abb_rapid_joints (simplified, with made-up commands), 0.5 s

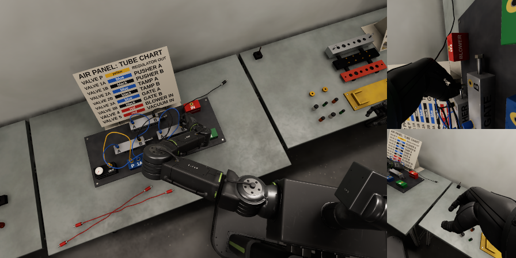R joints 125 77 -115 116 122 -56 6, 433 -219 381, -24 35 -91, 82 57 0, 15, tips 13 20 105, 13 58 105, 6 37 62, -8 34 55, -18 33 50. L joints 65 82 -111 114 -1 -66 63, 407 497 89, 0 71 -71, -100 0 0, 3, tips 12 -29 104, 13 -52 106, 5 -38 54, -9 -36 48, -19 -34 44. Torso joints 848. Base. Camera -24 353 1220, 34 7 -94, 18 -98 -1
T_ROB_R: MoveAbsJ [125.3,76.7,-114.9,116.5,122.3,-56.2,6.3], v10, fine, tool0;
T_ROB_R: g_MoveTo 14.6;
T_ROB_R: Set_thumb [12.5,20.2,104.8];
T_ROB_R: Set_index [13.0,58.1,105.4];
T_ROB_R: Set_middle [5.6,36.8,62.3];
T_ROB_R: Set_ring [-8.2,34.0,55.2];
T_ROB_R: Set_little [-17.9,33.0,50.2];
T_ROB_L: MoveAbsJ [64.7,81.5,-110.9,113.8,-0.7,-66.2,63.4], v10, fine, tool0;
T_ROB_L: g_MoveTo 3.3;
T_ROB_L: Set_thumb [12.4,-28.9,104.4];
T_ROB_L: Set_index [12.8,-52.0,105.6];
T_ROB_L: Set_middle [5.5,-37.6,53.8];
T_ROB_L: Set_ring [-8.6,-36.0,48.3];
T_ROB_L: Set_little [-18.6,-34.2,43.9];
Set_torso [848.3];
Set_base [0.0,0.0,0.0];

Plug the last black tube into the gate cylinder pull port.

T_ROB_R: g_MoveTo 14.3;
T_ROB_R: Set_thumb [12.6,21.0,104.8];
T_ROB_R: Set_middle [5.5,36.9,62.4];
T_ROB_R: Set_ring [-8.3,34.2,55.1];
T_ROB_R: Set_little [-17.9,33.1,50.0];
T_ROB_L: MoveAbsJ [61.5,81.0,-111.7,113.3,-9.0,-67.0,72.9], v30, fine, tool0;
T_ROB_L: g_MoveTo 0.0;
T_ROB_L: Set_thumb [12.9,-36.4,102.3];
T_ROB_L: Set_index [13.7,-44.2,103.4];
T_ROB_L: Set_middle [5.4,-37.7,54.0];
T_ROB_L: Set_little [-17.9,-34.4,43.5];
Set_base [-0.1,0.0,0.0];
